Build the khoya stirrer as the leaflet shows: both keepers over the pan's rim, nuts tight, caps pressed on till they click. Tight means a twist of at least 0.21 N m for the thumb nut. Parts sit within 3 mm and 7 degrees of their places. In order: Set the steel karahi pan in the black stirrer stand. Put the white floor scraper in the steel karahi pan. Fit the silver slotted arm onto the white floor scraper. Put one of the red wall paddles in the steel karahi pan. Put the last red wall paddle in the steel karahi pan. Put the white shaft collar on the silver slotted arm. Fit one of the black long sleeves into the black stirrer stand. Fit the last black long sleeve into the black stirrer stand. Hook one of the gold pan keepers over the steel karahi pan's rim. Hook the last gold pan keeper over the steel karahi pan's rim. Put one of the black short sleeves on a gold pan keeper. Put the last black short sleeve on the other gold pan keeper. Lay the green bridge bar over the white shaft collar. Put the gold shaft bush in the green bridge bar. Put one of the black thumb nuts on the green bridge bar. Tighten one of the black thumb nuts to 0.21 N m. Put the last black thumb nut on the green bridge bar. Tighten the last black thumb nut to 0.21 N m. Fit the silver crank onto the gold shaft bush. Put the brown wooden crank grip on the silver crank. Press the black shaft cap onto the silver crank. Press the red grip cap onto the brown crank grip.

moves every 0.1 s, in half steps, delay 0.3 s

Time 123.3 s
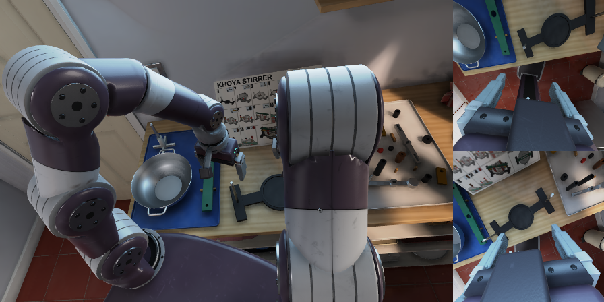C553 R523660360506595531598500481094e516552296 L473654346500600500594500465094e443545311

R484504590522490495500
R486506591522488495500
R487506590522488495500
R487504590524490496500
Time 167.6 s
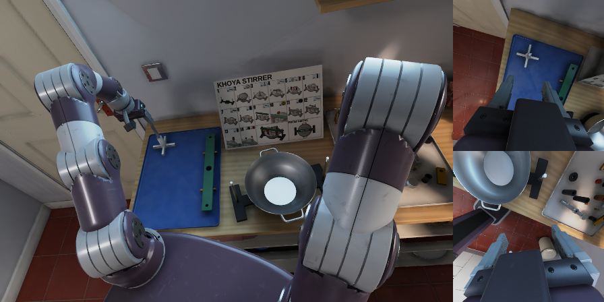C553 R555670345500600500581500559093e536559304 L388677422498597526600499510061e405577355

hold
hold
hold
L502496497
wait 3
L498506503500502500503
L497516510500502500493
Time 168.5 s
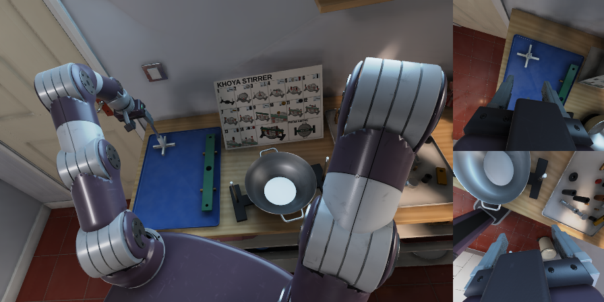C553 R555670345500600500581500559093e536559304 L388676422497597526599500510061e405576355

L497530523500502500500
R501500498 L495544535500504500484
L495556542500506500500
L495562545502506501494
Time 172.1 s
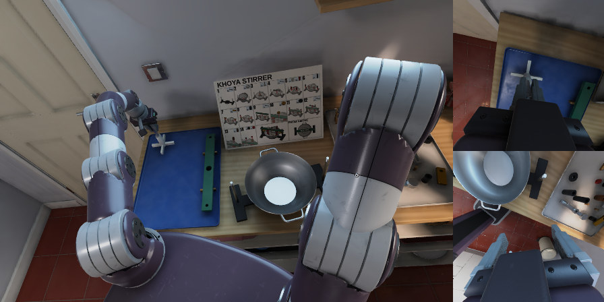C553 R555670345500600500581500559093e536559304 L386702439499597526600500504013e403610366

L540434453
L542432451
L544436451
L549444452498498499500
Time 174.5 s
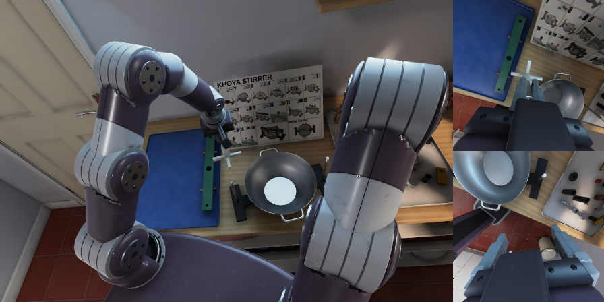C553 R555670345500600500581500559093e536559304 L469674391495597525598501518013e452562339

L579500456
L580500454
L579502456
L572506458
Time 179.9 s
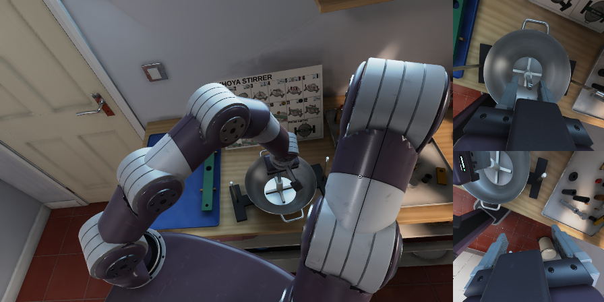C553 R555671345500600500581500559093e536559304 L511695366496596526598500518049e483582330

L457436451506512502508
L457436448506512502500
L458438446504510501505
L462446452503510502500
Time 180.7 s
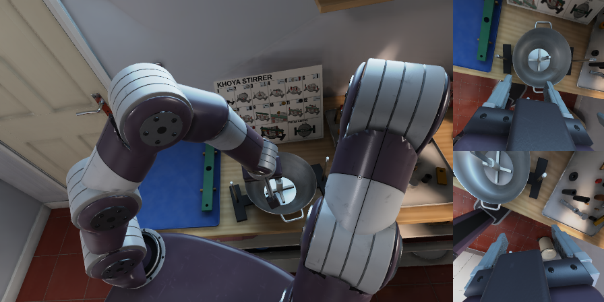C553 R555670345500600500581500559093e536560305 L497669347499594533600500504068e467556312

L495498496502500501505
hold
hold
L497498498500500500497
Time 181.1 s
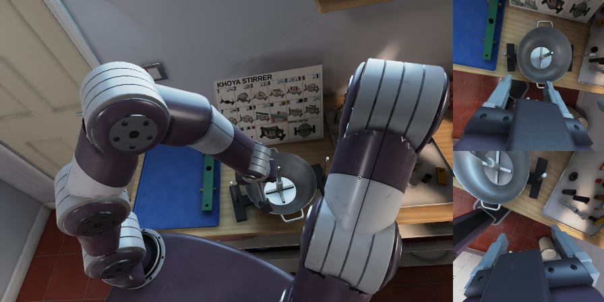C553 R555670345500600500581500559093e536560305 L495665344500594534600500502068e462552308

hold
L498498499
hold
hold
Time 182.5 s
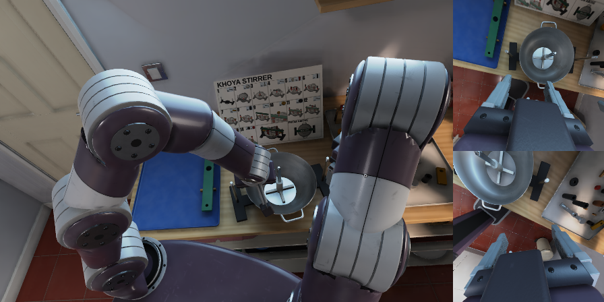C553 R553670347500600500577500564093e537559305 L493665342497594534600500508070e463552303

B487467557
B487464562
B486462566
B485460570
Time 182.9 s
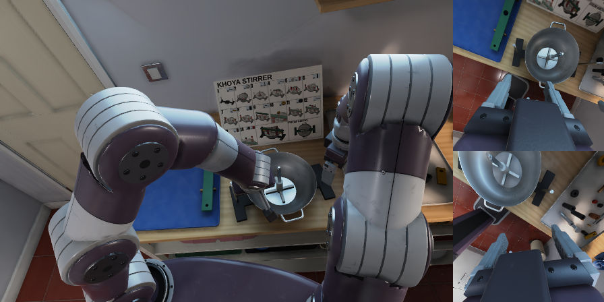C553 R550670351500600500567500574093e539560307 L491665338493594534598500522070e466552295

B484457575
B484455578
B484453581
B483452583
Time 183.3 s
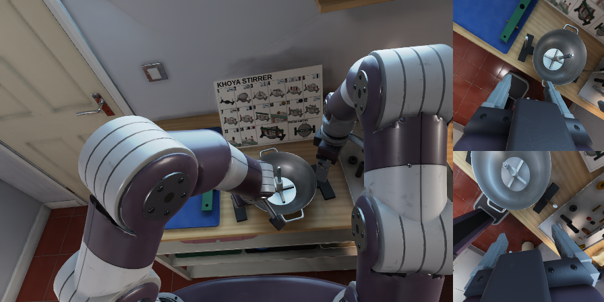C553 R544670354500600500552500586093e542560310 L488665330486594532591500540070e472552284

B483451585
B483451585
B483451585
B482451586
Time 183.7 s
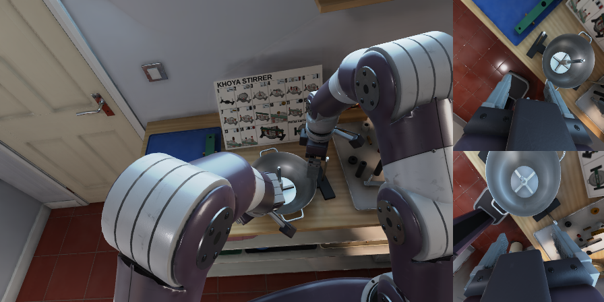C553 R535670358500600500530500595093e544560314 L487665321479594527579500561070e483552272

B482450587
B483451584
B483452583
B483452582
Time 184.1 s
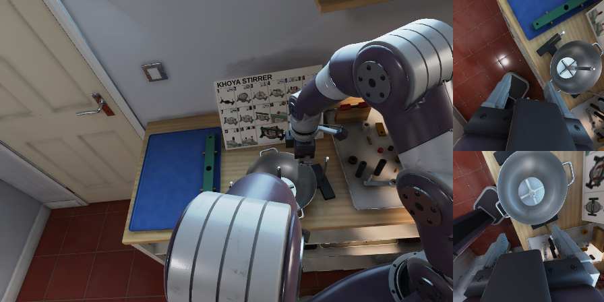C553 R526670359500600500504500600093e545560319 L488665312473594521561500579070e497552263

B484455579
B484456577
B485458572
B486460569
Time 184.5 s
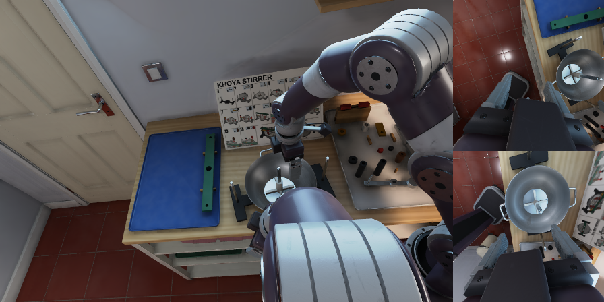C553 R517670358500600500480500598093e545560324 L493665303468594514539500592070e512552258

B486463565
B487466560
B488469555
B489471550
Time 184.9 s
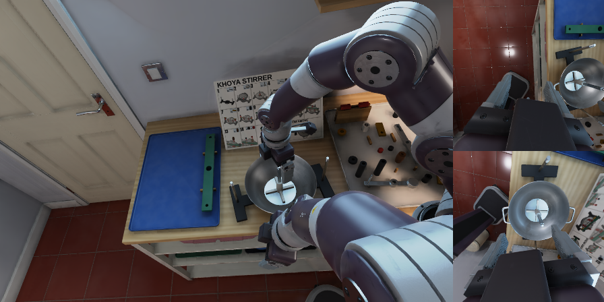C553 R509670356500600500459500591093e544560329 L497665296466594506518500598070e526552257

B490474544
B491478539
B493482532
B494485526
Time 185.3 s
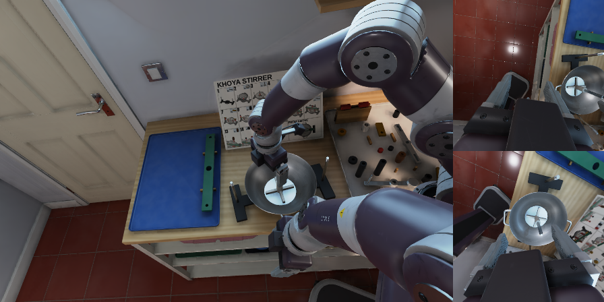C553 R503670352500600500444500583093e543560332 L502665292465594501502500600070e537552258

B495489519
B497493513
B499497506
hold
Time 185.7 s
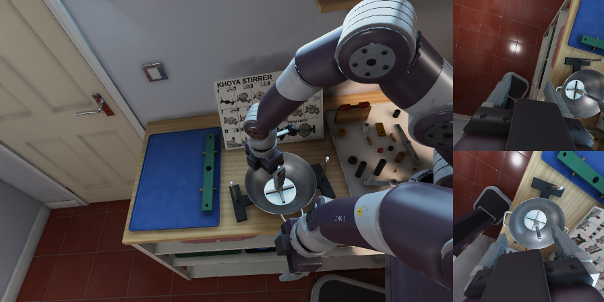C553 R500670350500600500436500577093e542560334 L505665290465594497492500600070e544552259

hold
hold
hold
R509498502500504500500 L503502502501504498500
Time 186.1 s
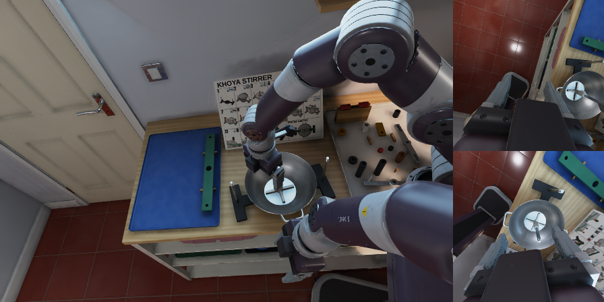C553 R500670349500600500434500575093e541560334 L506665289466594496489500599070e545552260

R517500504500508500500 L502508507502508497500
R529502508500514500500 L503510510502510497500
R540502514500520500496 L504508508502510497504
R552504518500526500500 L505508509502512497500
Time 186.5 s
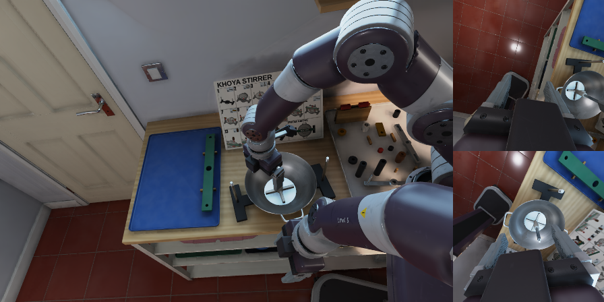C553 R500670350500600500435500576093e542559334 L506665290466594497490500600070e545552260

R559504522500530500494 L507510511504514495500
R562504524501532498500 L506512512505514497500
R562504524501532498500 L506512512505516497500
R559504522501532498500 L506514515505516497500
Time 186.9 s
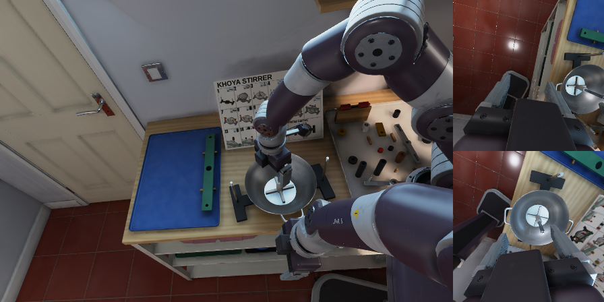C553 R508671353500600499446500584089e545557336 L506667292468595501498498600074e544553261

R558504523500532500495 L506516518507518495500
R558502523500532500500 L505516519507522495500
R558502523501532498500 L505516522508522496504
R561504523501532498500 L507516523511524496500
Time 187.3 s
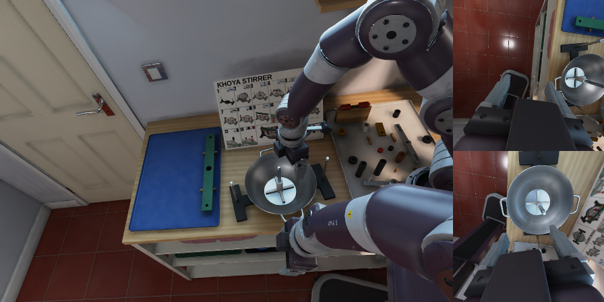C553 R521673358500600500468500595086e551555340 L507671295472596507510495599074e542555262

R562506522501530498495 L507516523511526496500
R562504522501532498500 L507518523511528499500
R562504522501532498500 L508518525514528498500
R564504523501532498500 L510516526516530500500
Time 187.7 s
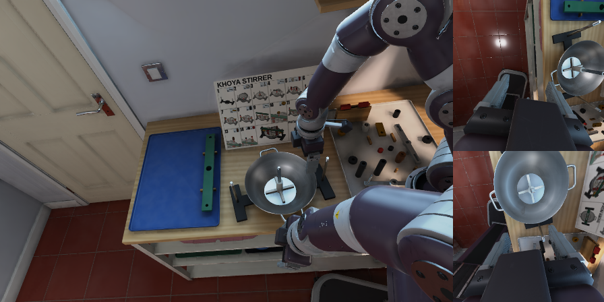C553 R533674364499600499492501600081e557554344 L508675301477596517526489596078e539557264

R562504524501532498495 L509514527517532501505
R560506525501532498500 L507514526517532504500
R562508524501532498500 L504512527517532504500
R565510524501530498500e516502515 L506510528519530505500e498534486
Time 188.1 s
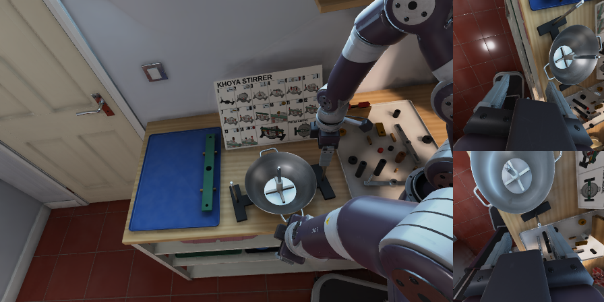C553 R546675369500600500516501599076e564553349 L509679307483594530545480587078e537562264

R567514525501532498495 L506508528522530507500
R572520529500532500500 L506506525522530510500
R576526533500530500497 L505504522521528512505
R578528534501530498500 L504504521521526512500
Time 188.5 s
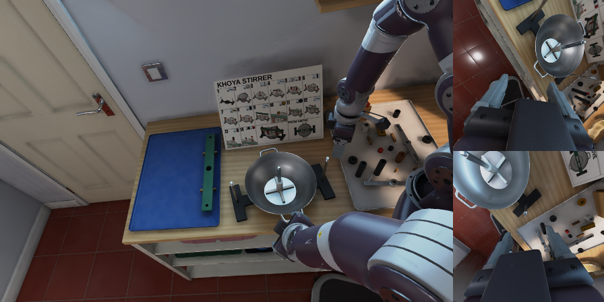C553 R559677375500600500538500592071e570554355 L511682313490589545565471571083e536569262

R579530535501530498500 L502500520523526513500
R579532535501532498500 L502498517523524516500
R579532535501532498495 L502498514522520517500
R580532538502530497500 L500496513520518516500
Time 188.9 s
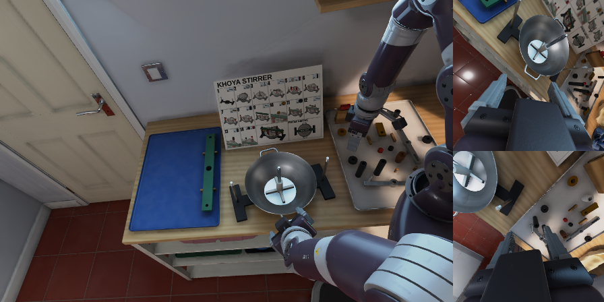C553 R575683382499600499559501581063e580558364 L512684319494580560580468550088e536576260

R579532542502530497497 L501494511520518516505
R577530541501532498500 L501494508520516516500
R575530537501532498500 L498492506518514517503
R574530536501530498500 L499492504516512515500
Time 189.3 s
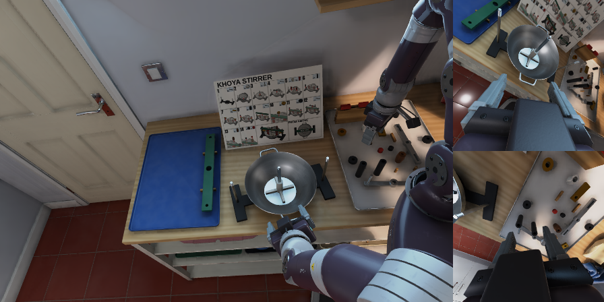C553 R591690390499600500576501565058e592565372 L512684323496569572591472531088e535582258

R572528535501530498496 L499492504516510515500
R567526531501528498500 L498492503516508515500
R560522527501524498500 L497494500514506514500
R545516518501516498500 L498494499511506512500
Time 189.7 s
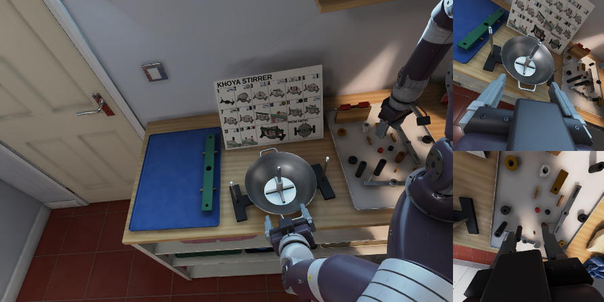C553 R607697399499600500589501546055e604573378 L512683325497558581596480518091e534586256

R528512510501510498500 L497492498511506512500
R512506504 L496494499510504510500
R503500500501502498503 L496494499508504509500e492506504
L498494499508504509500
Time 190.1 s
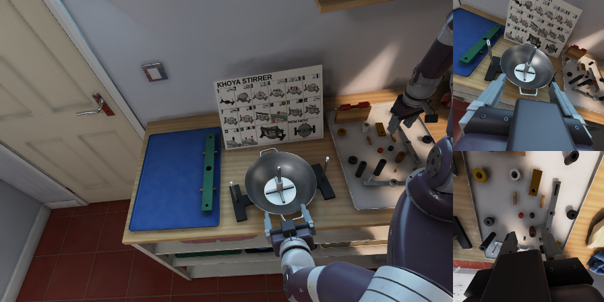C553 R620702404499600500595501530051e612579380 L511681326496550587599489511091e534590255

R500498500500500500496 L500496497507502508503
L500496497507502508500
L500494497507502508500e496504502
R500498497
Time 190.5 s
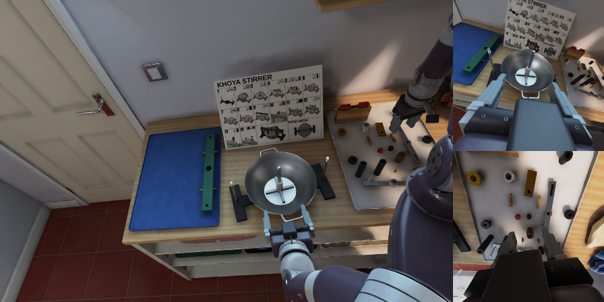C553 R621703405500600500596500527054e613580381 L511680326496544590600496507091e532591255

hold
hold
hold
hold
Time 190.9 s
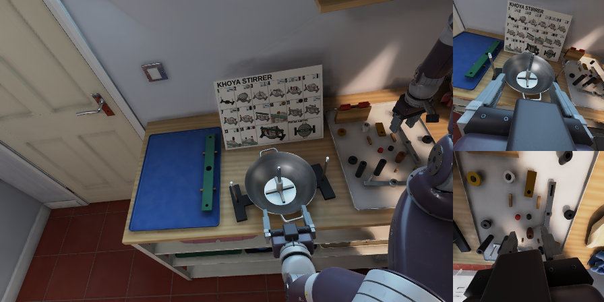C553 R621703405500600500596500527050e614580381 L511679326495540591600501505094e532592255

hold
hold
R500498497
R498498496 L497500498
hold
R497498498
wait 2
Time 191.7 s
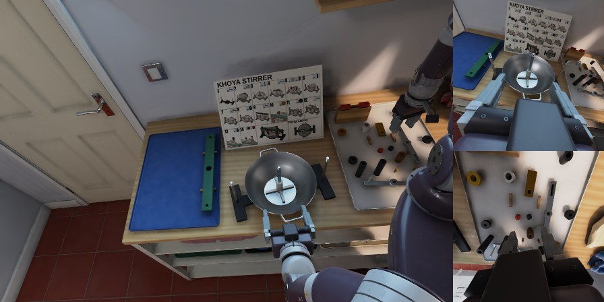C553 R621703405500600500596500527050e613580381 L510680326495540591600500505094e532592255

R507504503500502500503
R514512508500504500497
R525524517500508500500
R536536526501512498494
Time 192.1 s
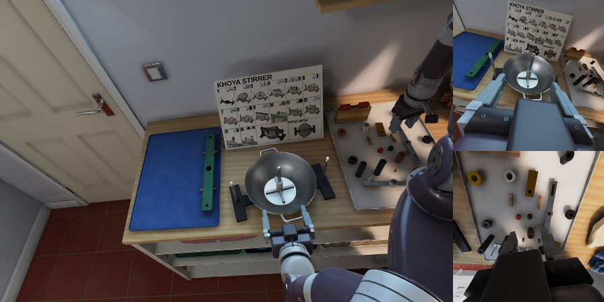C553 R621703405500600500596500527050e613580381 L510680326495540591600500505094e532592255

R543548532501516498500
R548554533500518500500
R546548532500518500500
R540538527501514498497
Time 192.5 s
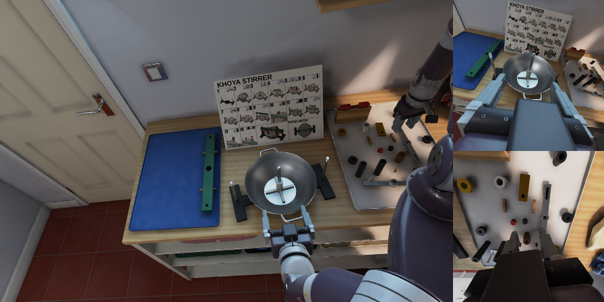C553 R626708409500600500598500522043e617587383 L510680326495540591600500505094e532592255

R528526520502510497500
R517516511501508498500
R509506505
hold
